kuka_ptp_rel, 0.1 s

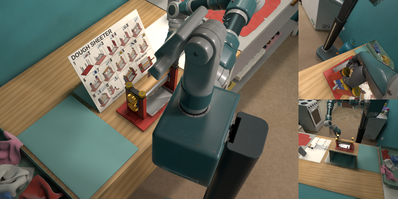R joints 28 102 -64 92 136 -75 -130, 256 -477 197, -1 0 -100, -24 97 0, 20, tips 13 22 124, 17 69 125, 6 44 69, -10 42 61, -22 41 55. Torso joints 843. Base. Camera -39 460 1220, 25 -55 -80, -91 -41 0

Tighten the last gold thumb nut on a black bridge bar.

GRIP(11.5)
SET_thumb({thumb_x -4.0, thumb_y 3.2, thumb_z 0.1})
SET_index({index_x 4.5, index_y -3.0, index_z 0.1})
